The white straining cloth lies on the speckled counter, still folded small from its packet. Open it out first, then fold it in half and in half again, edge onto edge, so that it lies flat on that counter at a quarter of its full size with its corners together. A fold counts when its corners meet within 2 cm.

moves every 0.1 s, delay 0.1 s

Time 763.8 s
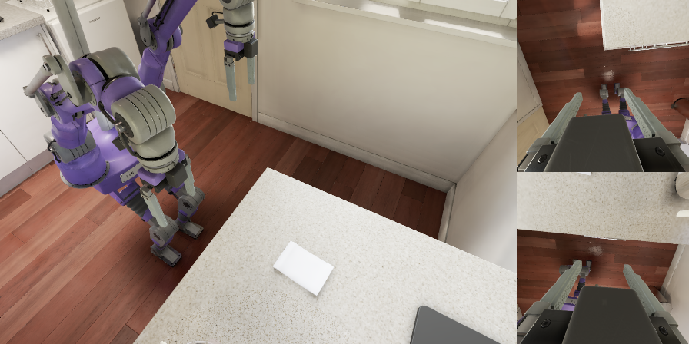C549 R457632341498600501448500415080e384605400 L486615424499600501449501414080e424601479

hold
R500498500e500498500 L500498500e500498500
R500492500e500492500 L500492500e500492500
R501485500e504495496 L500485500e516507485
R501480499e500480500 L501480499e505486495
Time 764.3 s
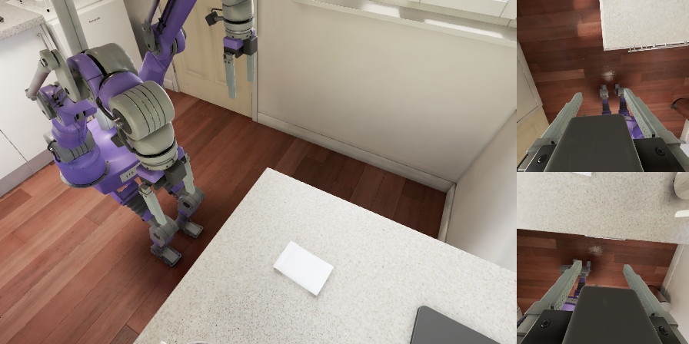C549 R457630341498600501448500415080e385606399 L486613424500600501449501414080e427604476

R500475500e498471502 L501474499e500473501
R500475500e498471502 L501475499e491464509
R501476499e497471503 L501476499e485457515
R502476499e497469504 L501476499e474444525
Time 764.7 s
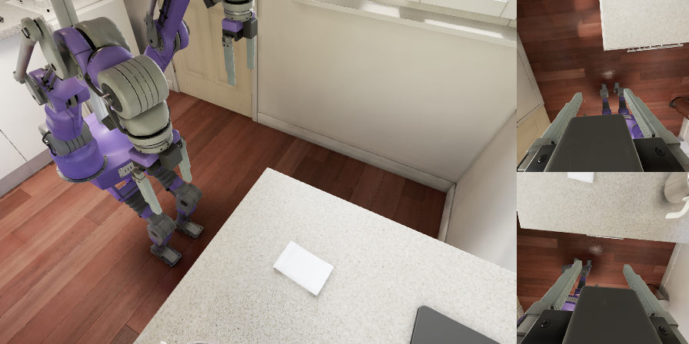C549 R457619341498600501448500415080e385596399 L486602423499600501449501414080e431599472

R501476500e495465506 L501477500e462429537
R500476500500500499500e493463507 L500477501499500499500e455421544
R501475499e493462507 L500476500e448414550
R501477499e490450511 L499479501
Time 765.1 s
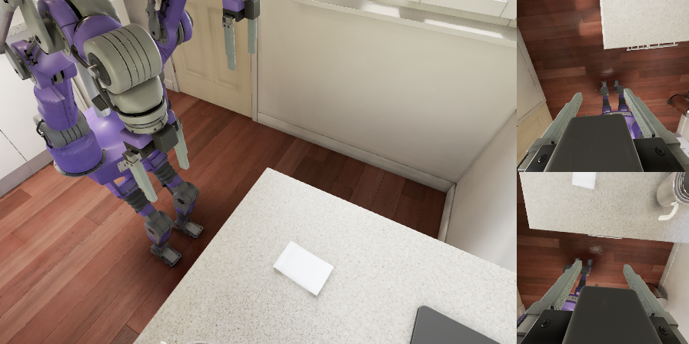C549 R458609341499600501448500415080e383581401 L487591423497600503449501414080e436592468

R501487500e492464509 L498490501
R499497501e491473509
Re490470510
R499498500e488466512
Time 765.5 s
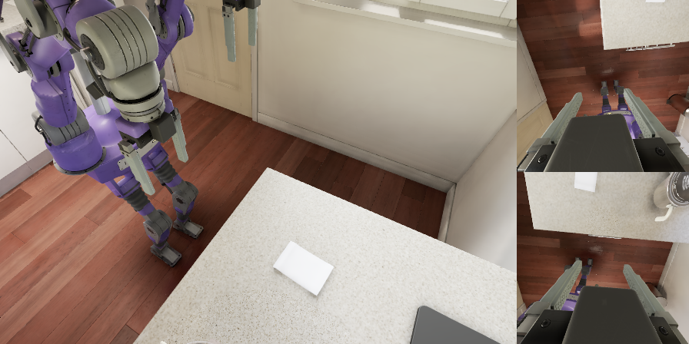C549 R458604341499600501448500415080e383577401 L487587423498600502449501414080e437588467

Re487465513
Re487465513
Re487465513
Re487466513
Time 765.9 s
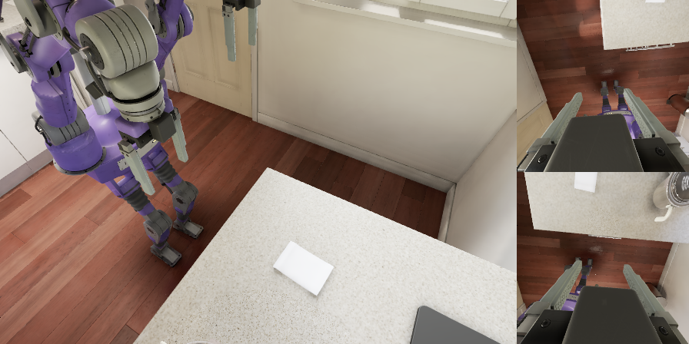C549 R458604341499600501448500415080e383577401 L487587423498600502449501414080e436587468

Re487465513 L498500501
Re487465513
Re487465513
Re487466513
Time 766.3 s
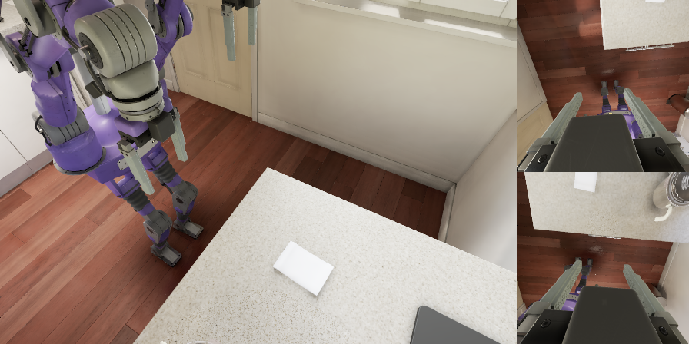C549 R458604341499600501448500415080e383577401 L487587423498600502449501414080e436587468

Re487465513
Re487465513
Re487465513
Re487465513
Re487465513
Re487465513
Re487465513
Re487465513
L500500500500500500500
hold
R504502499500499499460 L502502498500501500460
R513508497499497496460 L504504494499502500460
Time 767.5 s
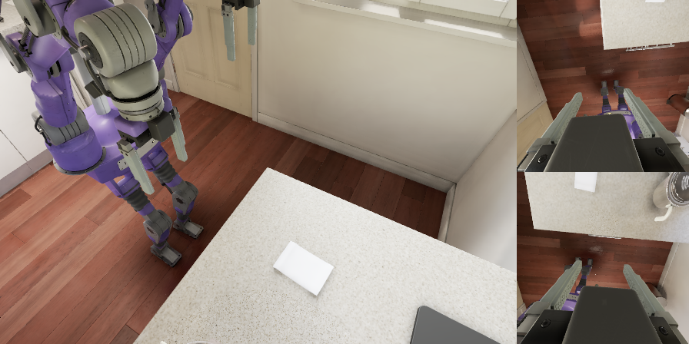C549 R458604341499600501448500415080e383577401 L487587423498600502449501414080e436587468

R518511495499496494460 L504504494499502500460
R511507497499498496460
R503501499500500499462 L500500500500500499460
R500499500500500500500 L499499501500500499472
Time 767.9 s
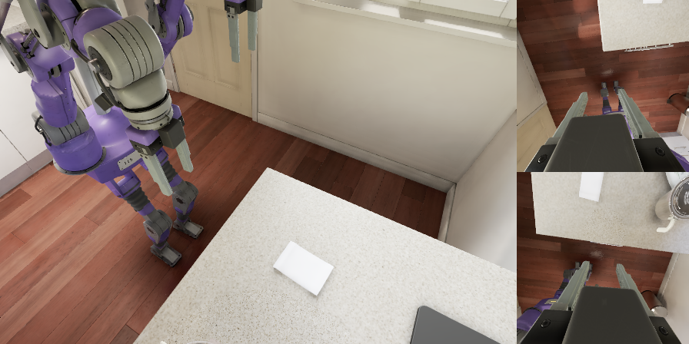C549 R463607340505600500451502413044e383577401 L489588421498600501447500415052e436587468

L500500500500500500500
hold
hold
hold
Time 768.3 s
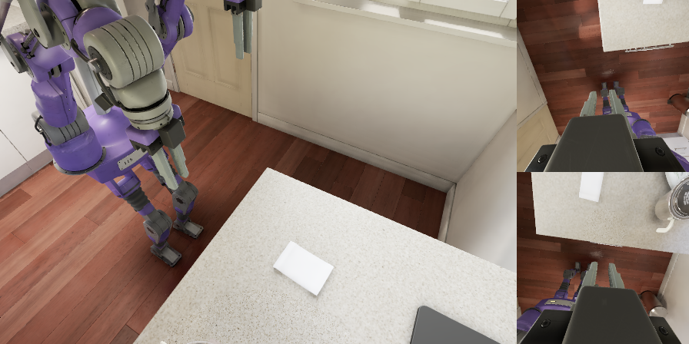C549 R463607340505600500451502413021e384577401 L488588421499600501447500415024e437588467

hold
Le499498501
L500499499e499498500
Le499498500
Le498499501
Le497497503
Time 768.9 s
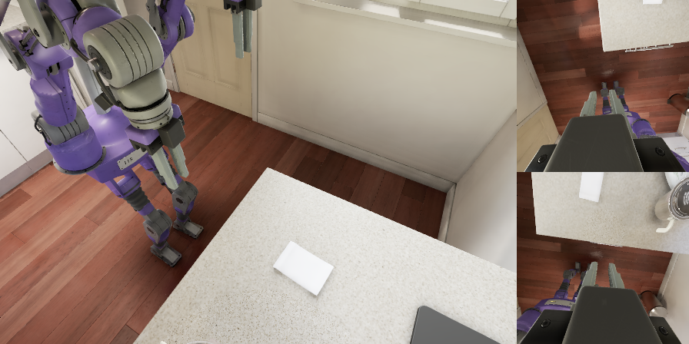C549 R463607339505600500451502413021e383576401 L489588421499600502447501415024e437588467

L500500501e495496505
Le496496504
Le496496503
Le496496504
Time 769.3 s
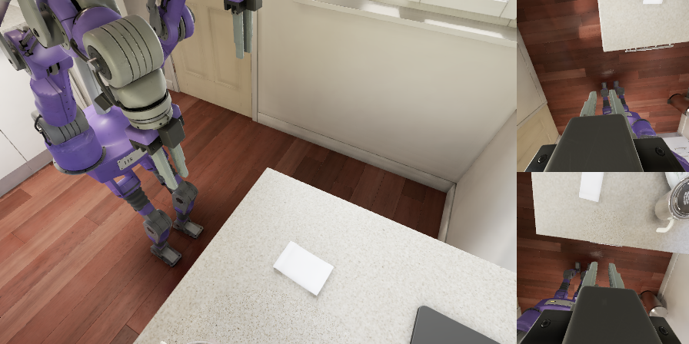C549 R463607340505600500451502413021e383576401 L489588421499600501447500415024e438588466

hold
L501501498500501500500
L505504493499502500500
L510509486497504499500
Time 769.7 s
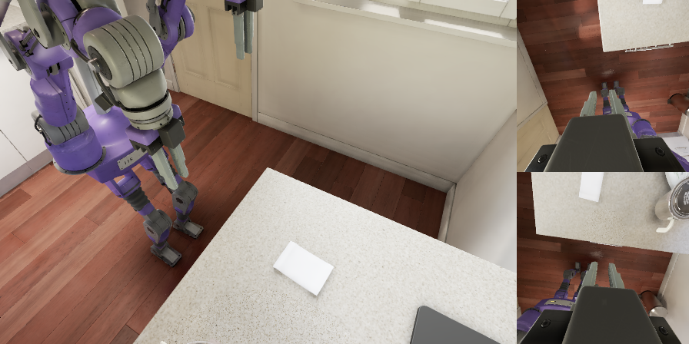C549 R463607340505600500451502413021e383576401 L489588421498600501446500416024e438588467

L516514479496506499500
L520520473496509499500
L522524468495511498500
L525529463493512497500e503507495
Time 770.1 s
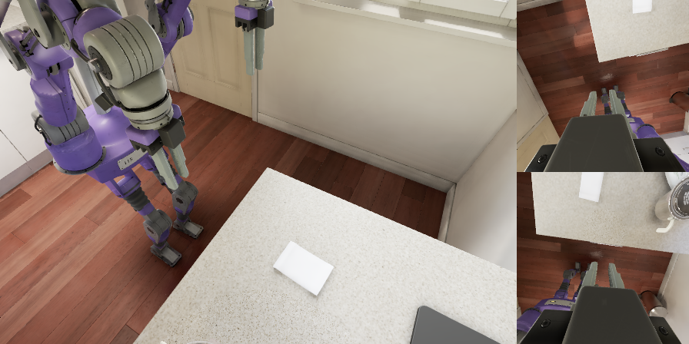C549 R463607340505600500451502413021e383576401 L496595411500600496437497422024e437587467

L527534460492513496500
L527539459492514496500
L526543459492514495500
L523545460492514495500
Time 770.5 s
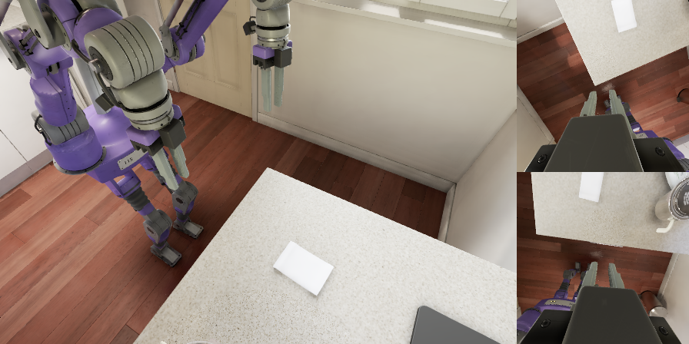C549 R463607339505600500451502413021e383575401 L507611394503599485423493436024e444600460

Re500501500 L520546463492514494500e515549483
Re500499500 L518547466493514494500e513552484
L514546471493514494500
L510544475493512494500
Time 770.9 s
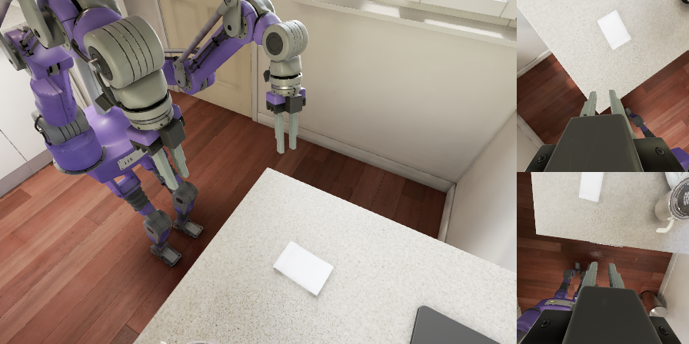C549 R463607339505600500451502413021e383576401 L515631379507596473411494455024e450620452

L507539480494511494500
L505536483495510494500
L504530487496508495500
L502524490497506496500
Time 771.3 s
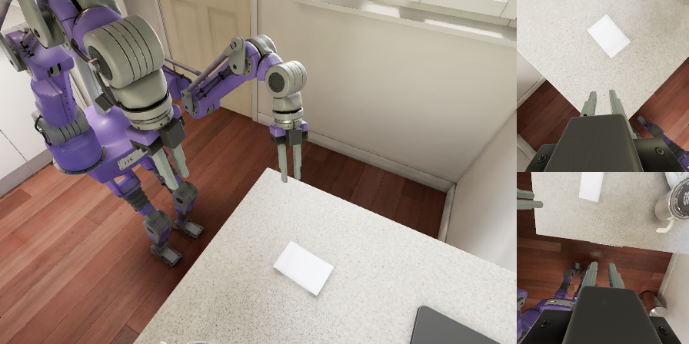C549 R463607339505600500451502413021e383576401 L518647371510593464405498470024e453640449

L501517494497504497500
L500510497
L500504499499501499500
L500501499
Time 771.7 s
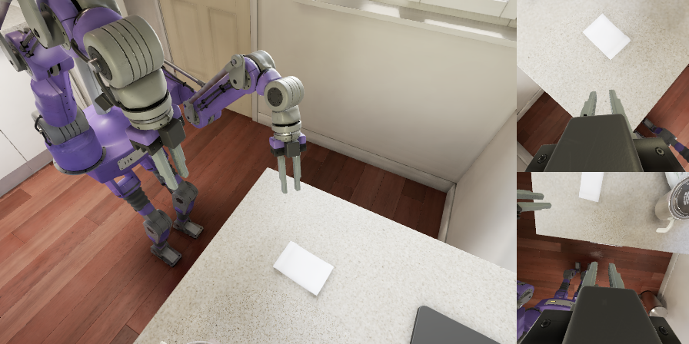C549 R463607340505600500451502413021e383576401 L518654369511591460403501475024e452649448

hold
hold
hold
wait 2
R508507498499495497500 Le501500500
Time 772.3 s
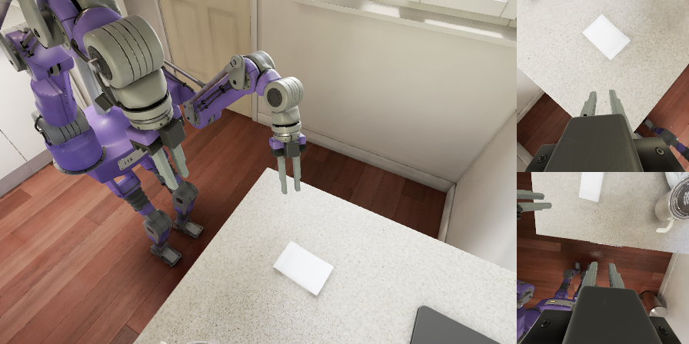C549 R463607340505600500451502413021e383576401 L518654368511591460403501475024e452650448

R515514495497489493500 L500500501499500500500
R518518495497486491500e491492508 L500501501498500500500e500504502
R517519496496486491500e491491507 L499501502497500499500e501502502
R517517496496486491500e492489507 L499498502497500499500e501501501
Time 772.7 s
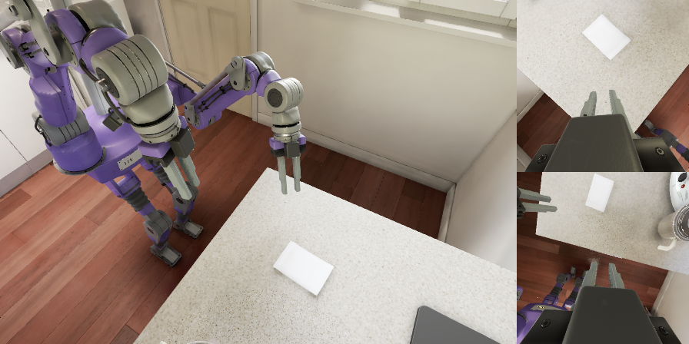C549 R469613338515599498466503406021e381576402 L518654369511590458403501475024e452651449

R520521496497486491500e494491505 L500501502497500499500e501502502
R524523494497486490500e498492501 L500500501497500499500e501500501
R530528493497488489500e502493499 L499501501497500499500e501500501
R535531493498492488500e506495496 L499501501497500499500e501500501
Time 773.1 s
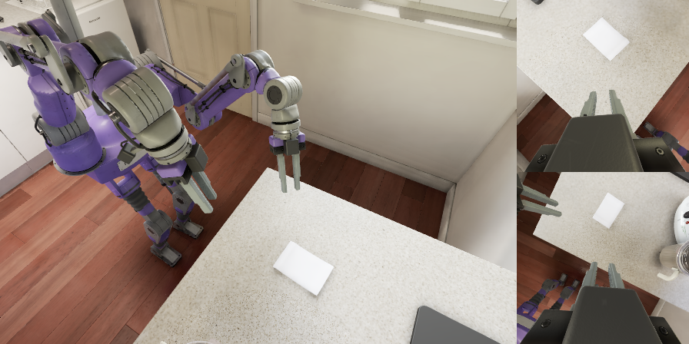C549 R478622336529596497486501401021e380575404 L518654369512589456403500475024e453652450

R538531493499494488500e509496493 L500501501497500499500e501499501
R539531493499496488500e512498491 L499501502497500498500e501498501
R539532493500496488500e514499490 L499502502497500498500e501500501
R538532493500496489500e516501488 L499502502496499498500e501499501
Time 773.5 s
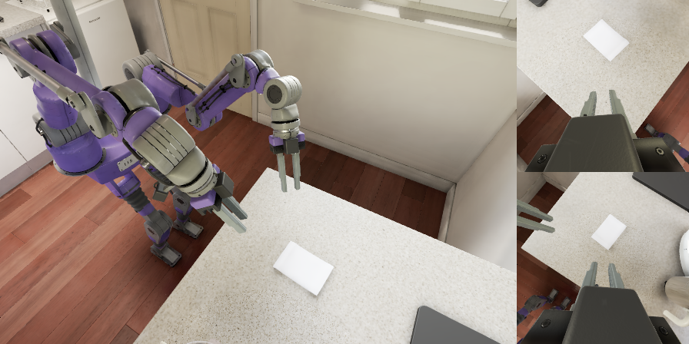C549 R494636333545589499494501400021e384580401 L518654370512588454403501476024e453654450

R538531492500497489500e518501486 Le501498501
R538532492500497489500e519502486 L499502501496499499500e502497500
R536530492500497489500e520503485 L499501501496500498500e502497501
R531527494500497491500e518501487 L499502502e501498501
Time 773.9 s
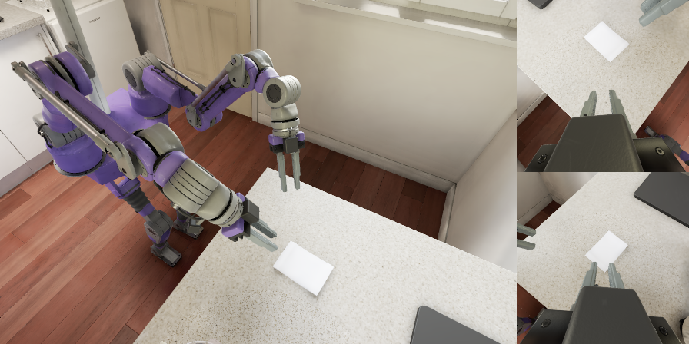C549 R511651330560580502501502400021e393592393 L519654370512586451403500476024e453655451

R524520496499498493500e516497489 L498501502497499498500e501496500
R514511498499499496500e510488493 Le501497500
Re506482496 Le501497500
R500500500e504478497 Le502495500
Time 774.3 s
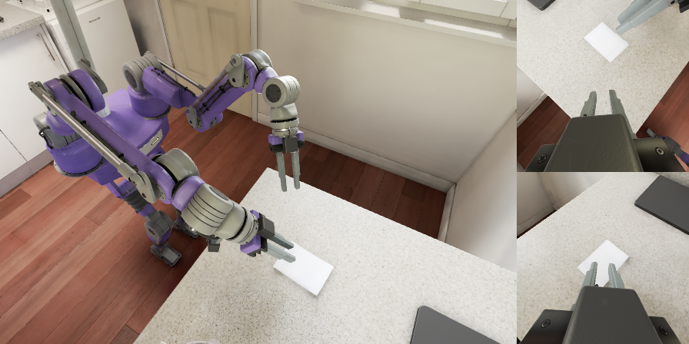C549 R518656328565576502503501400021e396597391 L518654370513586451403500475024e453656451

Re503478498 Le502496500
Re503478498 Le501496500
Re503478498 Le501496500
R500500500e503478498 Le501496500
Re502488499 Le501499500
Re501491499 Le500501501
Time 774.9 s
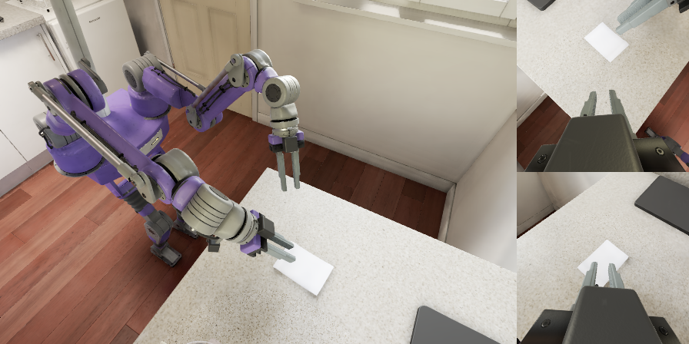C549 R518656328565576502503501400021e396597391 L518654370513586451403500475024e453656451

L502498498500500500500
L510490491499500499500
L519485483498500499500
L522484480
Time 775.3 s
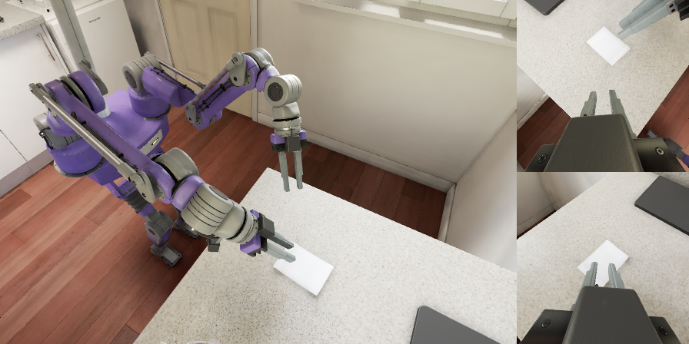C549 R518656329565576502503501400021e396598391 L521651368514585449403501475024e453653451

L521485483
Re500499500 L515488488e496454505
Re500499500 L509490494e496465505
R500500500e500497500 L503490499e498483503
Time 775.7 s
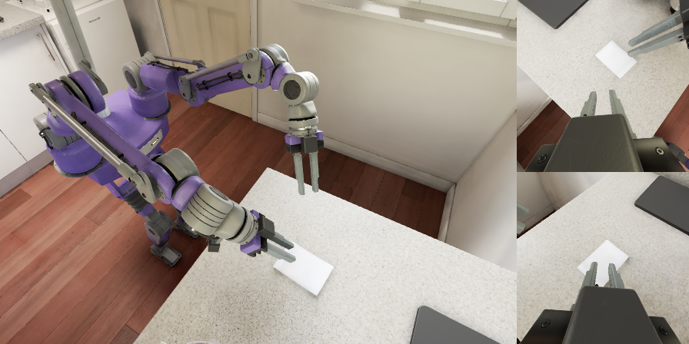C549 R518656328565576502503501400021e396598391 L528646361513585449403501475024e451632454

L499490502
L498494502
L498497501
hold
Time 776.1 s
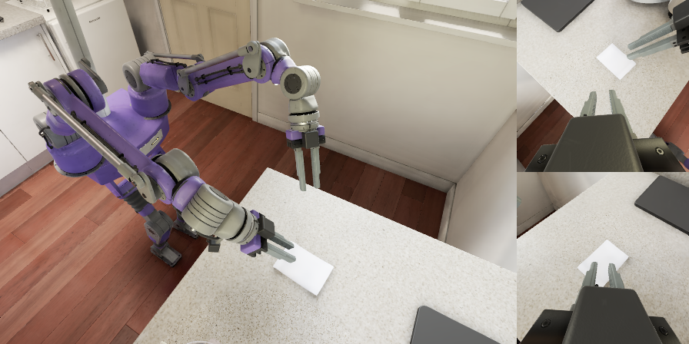C549 R518656328565576502503501400021e396597391 L528642362514585449403501475024e451627454

hold
L502497499
L501492501501500500500
L497487504
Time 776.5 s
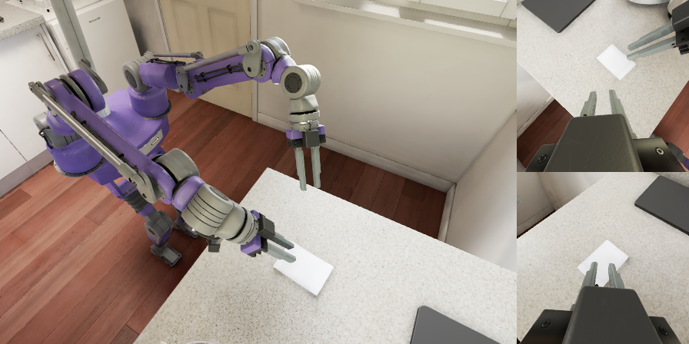C549 R518656328565576502503501400021e396597391 L529641361514585449403501475024e450625455

L494483506
L493479507
L492477508
L491476508
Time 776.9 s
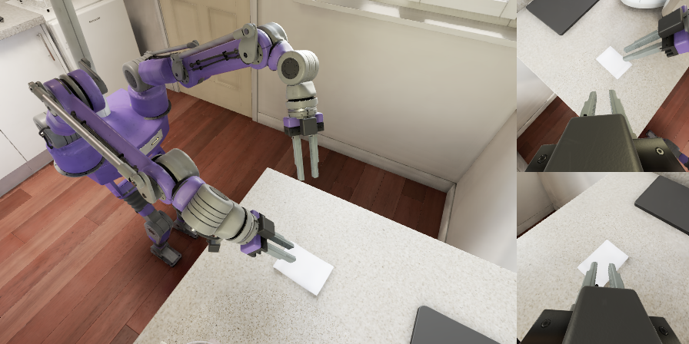C549 R518656328565576502503501400021e396597391 L526634364514585450403501475024e448617457

L491478508
L495486506
hold
L500500500
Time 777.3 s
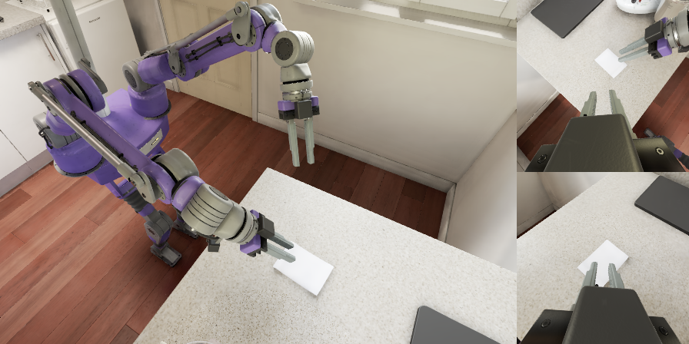C549 R518656328565576502503501400021e396597391 L523626367514585450403501475024e446612459

hold
hold
hold
hold
L497494503
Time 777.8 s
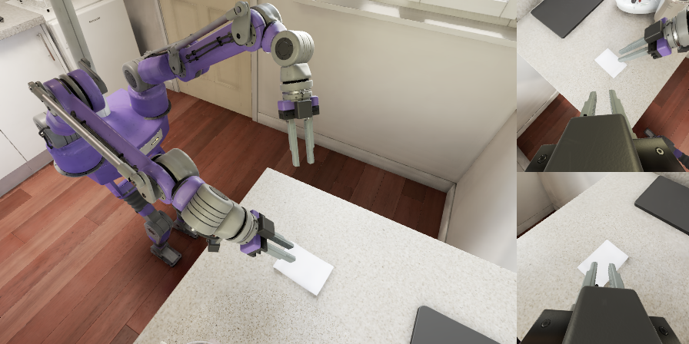C549 R518656328565576502503501400021e396597391 L523626367514585450403501475024e447612458

L496493504
L498496502
hold
hold
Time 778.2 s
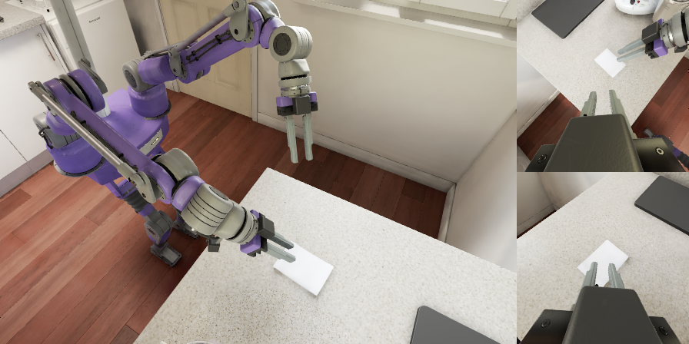C549 R518656328565576502503501400021e396597391 L522624368514585450403501475024e447613458

hold
L499504500501500501500
L500509500502500502500
L503514497
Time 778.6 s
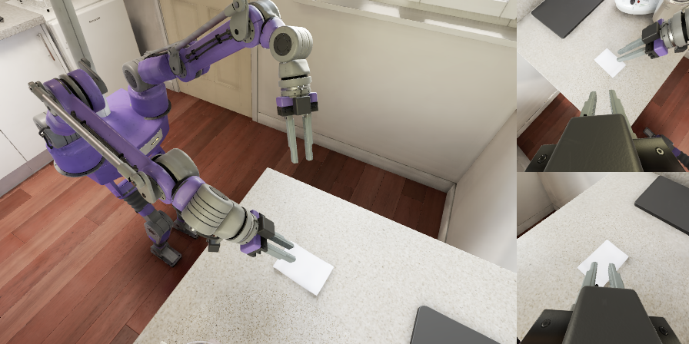C549 R518656328565576502503501400021e396597391 L522625368513586450403500475024e446611459

L504512496
hold
hold
hold
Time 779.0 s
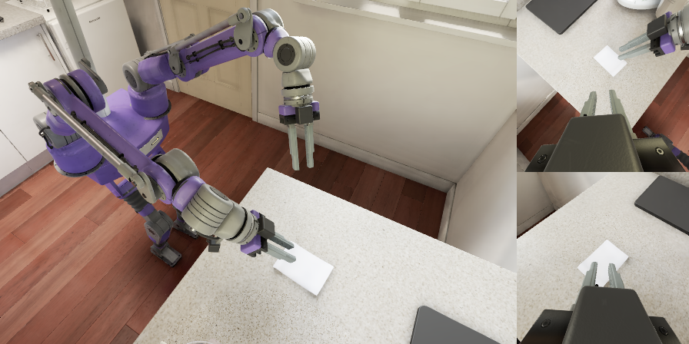C549 R518656328565576502503501400021e396597391 L523629367512586451403500475024e447612458

hold
L503505498
L504510497
L505513496
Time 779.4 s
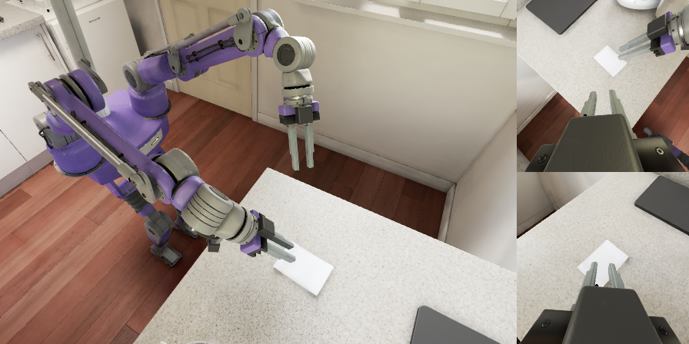C549 R518656328565576502503501400021e396597391 L524630366512586451403500475024e446612459

L505514495
L505515495
L505515495
L505515496
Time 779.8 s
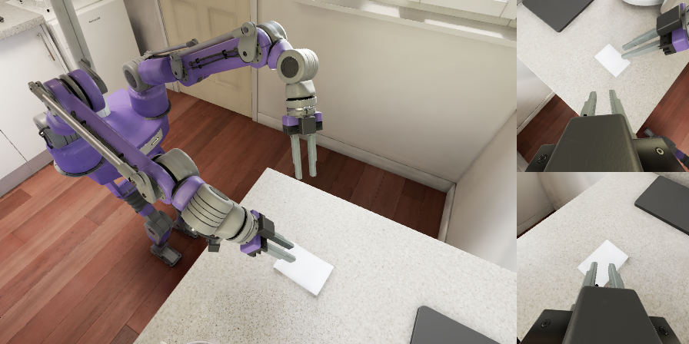C549 R518656328565576502503501400021e396597391 L526636364512586451403500475024e448617457

L505515496
L504516496
L504516495
L503511497
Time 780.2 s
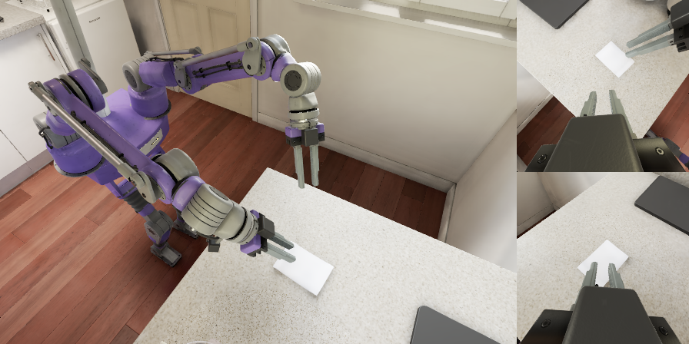C549 R518656328565576502503501400021e396597391 L528643362512586451403500475024e450624455

hold
hold
hold
L499499500
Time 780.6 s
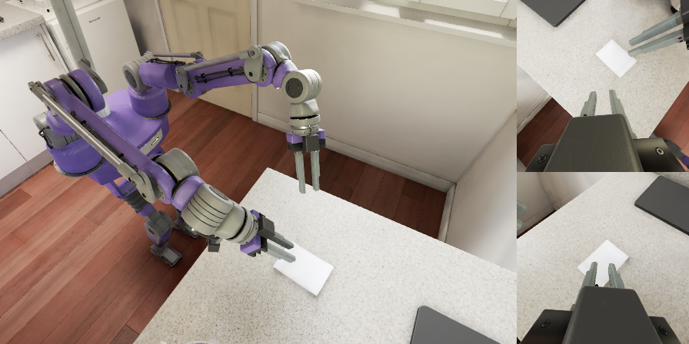C549 R518656328565576502503501400021e396597391 L528645362512586451403500475024e450625455

L499495501
L497489503
L494481506
L492474508
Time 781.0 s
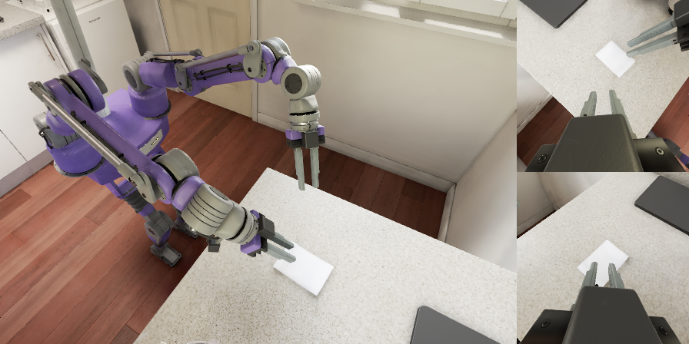C549 R518656328565576502503501400021e396597391 L528642363512586451403500475024e450623455

L489467511
L486460514
L482455517
L479451520
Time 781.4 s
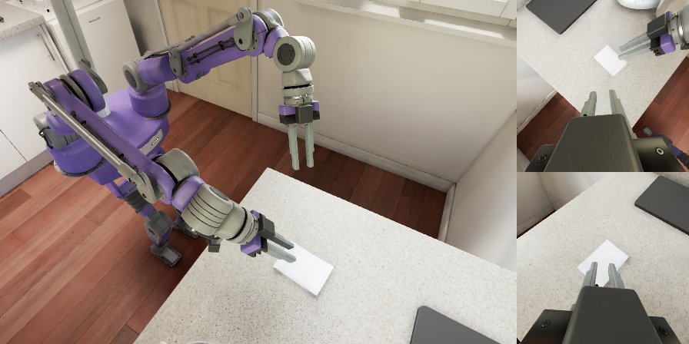C549 R518656328565576502503501400021e396597391 L522627368512586451403500475024e447614458

L476449523
L472447526
L469447529
L466448531
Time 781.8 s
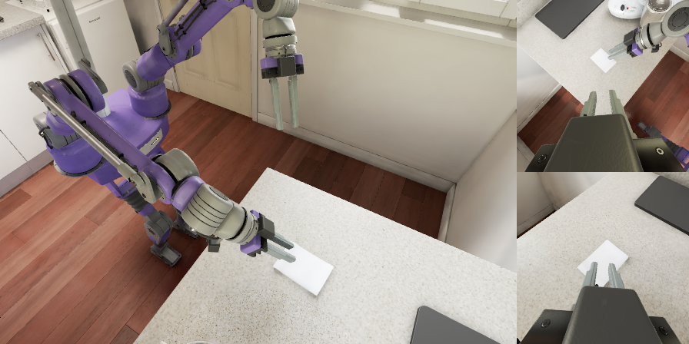C549 R518656328565576502503501400021e396597391 L512605378512586451403500475024e441601464

L464451533
L463455534
Re500501500 L463459534e448439548
Re500500500 L463463534e440435555
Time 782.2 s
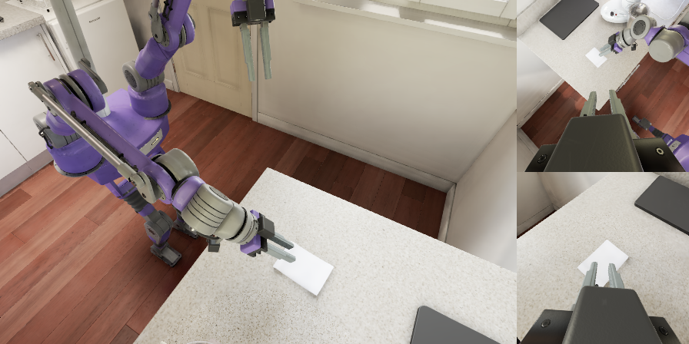C549 R518656328565576502503501400021e396597391 L496584393512586451403500475024e437593468

L464468533e439443556
L465476531e441453554
L464476532e458470538
L472479525e477485520
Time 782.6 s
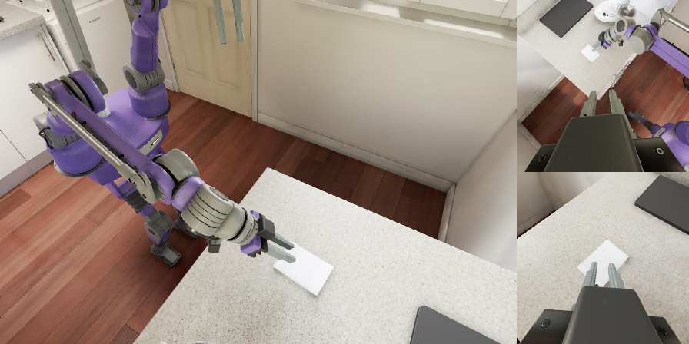C549 R518656329565576502503501400021e396598391 L481571406512586451403500475024e418575485

L482487517e486492513
L486491513e490495509
L489494509e494497505
L495497505e498499501
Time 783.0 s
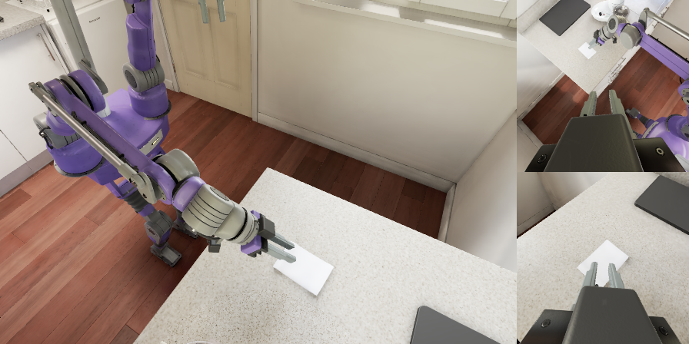C549 R518656328565576502503501400021e396597391 L473565414512586451403500475024e410570492

Le501500499
hold
hold
L500502499
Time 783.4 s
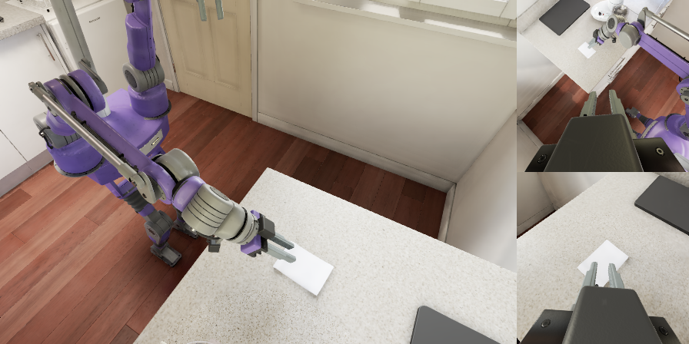C549 R518656328565576502503501400021e396597391 L473565414512586451403500475024e410570493

L504510495
L510521490501500500500
L515532486
L518539482
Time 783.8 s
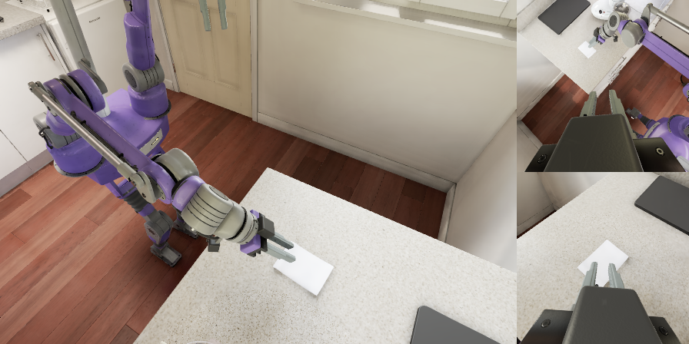C549 R518656328565576502503501400021e396597391 L476571411512587452403500475024e408569495

L519543480
L520544480501500500500
L520545480
L520545479501500500500
